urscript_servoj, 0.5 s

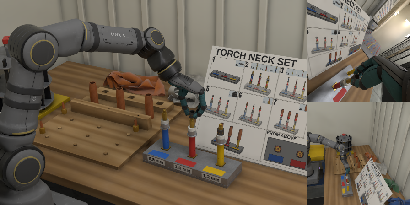R joints 19 12 -3 97 -38 56 76, 453 -246 165, 0 0 -100, 17 -99 0, 11, tips 13 26 105, 18 50 106, 4 50 105. Torso joints 471. Base. Camera -610 -789 792, 76 47 -45, 51 -86 -5
servoj([0.3348, 0.2009, -0.0472, 1.7014, -0.6599, 0.9772, 1.3286])
rq_move(220)
set_thumb([0.013, 0.026, 0.105])
set_index([0.018, 0.050, 0.106])
set_middle([0.004, 0.050, 0.105])
set_torso([0.471])
set_base([0.000, 0.000, 0.0000])

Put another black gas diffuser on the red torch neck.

servoj([0.3274, 0.2216, -0.0549, 1.7543, -0.6889, 0.9194, 1.3833])
rq_move(255)
set_thumb([0.014, 0.035, 0.103])
set_index([0.018, 0.044, 0.104])
set_middle([0.004, 0.048, 0.104])
